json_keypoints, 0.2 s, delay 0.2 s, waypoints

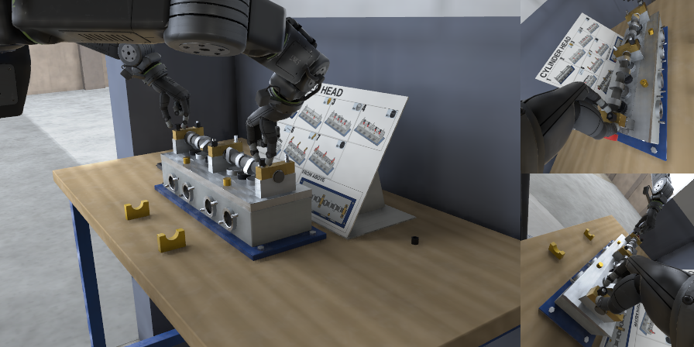R 493 -197 175, 0 0 -100, -10 99 0, 11, tips 12 23 104, 13 56 105, 6 36 61, -8 33 54, -18 33 49. L 491 206 174, -1 1 -100, -71 71 2, 12, tips 12 -23 105, 13 -57 106, 5 -36 60, -8 -33 54, -18 -33 48. Base. Camera 2 -1007 442, 49 82 -30, 85 -52 -3
{"right": {"points": [492.7, -196.9, 295.5, 494.2, -212.2, 175.5, 491.1, -181.8, 175.4], "thumb": [12.4, 23.1, 103.9], "index": [12.9, 56.2, 105.2], "middle": [5.7, 36.2, 61.4], "ring": [-8.1, 33.3, 54.1], "little": [-18.3, 33.2, 48.6]}, "left": {"points": [492.6, 204.7, 293.7, 480.3, 217.3, 174.0, 502.6, 194.9, 173.5], "thumb": [12.4, -22.6, 104.6], "index": [12.6, -57.2, 105.9], "middle": [5.4, -36.2, 59.9], "ring": [-8.1, -33.4, 53.7], "little": [-18.4, -32.8, 48.4]}, "base": [0.0, 0.0, 0.000]}

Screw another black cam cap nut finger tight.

{"right": {"points": [492.1, -196.4, 295.9, 498.2, -208.1, 176.0, 487.3, -186.0, 175.9], "thumb": [12.3, 27.7, 104.6], "index": [13.0, 52.2, 105.2], "middle": [5.7, 36.3, 61.6], "ring": [-8.2, 33.4, 54.7], "little": [-18.1, 33.2, 48.6]}, "left": {"points": [492.5, 204.6, 294.9, 476.3, 203.6, 175.0, 507.9, 205.8, 174.9], "thumb": [12.5, -22.3, 104.9], "index": [12.4, -55.4, 105.9], "middle": [5.4, -36.2, 62.3], "ring": [-8.1, -33.4, 55.4], "little": [-17.4, -32.8, 49.4]}, "base": [0.2, 0.3, 0.001]}
